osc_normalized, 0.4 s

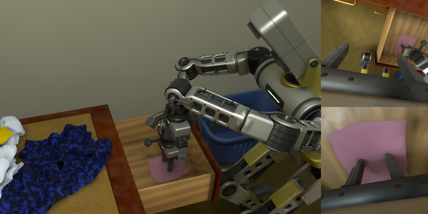R 438 -154 566, 0 0 -100, 6 -100 0, 49. L 518 116 940, 0 0 -100, 0 -100 0, 110. Camera 853 943 1802, -25 -74 -62, -95 31 3

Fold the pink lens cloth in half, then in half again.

[0.004, -0.003, -0.015, 0.000, 0.002, -0.005, 0.11, 0.000, 0.000, 0.000, 0.000, 0.000, 0.000, -1.00]
